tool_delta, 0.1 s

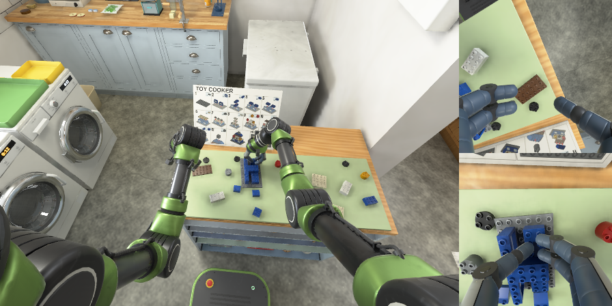R 118 838 528, 0 100 0, 100 0 2, 3, tips 0 -11 146, 12 9 146, -12 10 146. L -179 747 455, 0 100 0, -82 0 57, 44, tips 0 31 129, 12 -30 130, -12 -30 131. Base. Camera 898, 0 83 56, 100 0 0

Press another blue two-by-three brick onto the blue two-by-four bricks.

R500500514500500500501t500501500i500501501m500501500 L500500500500500500501t500500500i500500500m500500500 B500500500
